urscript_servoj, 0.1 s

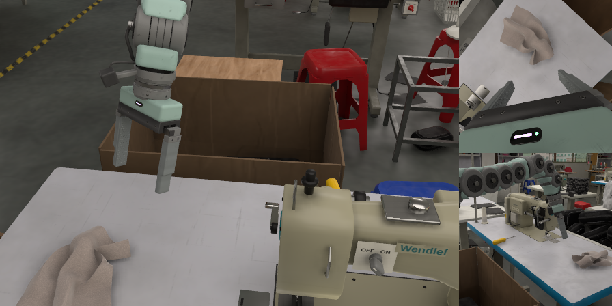R joints 53 31 -34 3 -9 -30 49, 798 -71 152, 24 -16 -96, -57 -82 0, 110. Torso joints 187. Base. Camera 1447 183 641, -83 -12 -55, -14 99 0
servoj([0.9260, 0.5471, -0.6000, 0.0477, -0.1596, -0.5314, 0.8628])
rq_move(0)
set_torso([0.187])
set_base([0.000, 0.000, 0.0000])

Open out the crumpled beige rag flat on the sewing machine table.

servoj([0.9153, 0.5492, -0.5962, 0.0436, -0.1623, -0.5283, 0.8666])
rq_move(93)
